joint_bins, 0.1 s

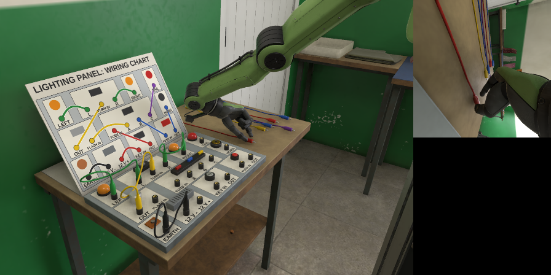R joints 30 31 21 -108 87, 256 -467 841, -53 51 -67, -69 -72 0, 11, tips 15 28 124, 15 65 125, 6 43 74, -10 40 66. Torso joints 847. Camera 559 436 1332, -16 -87 -47, -98 18 1

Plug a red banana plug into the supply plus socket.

127 128 127 131 129 30 128 128 128 128 128 128 128 128 128 128 128 128 129
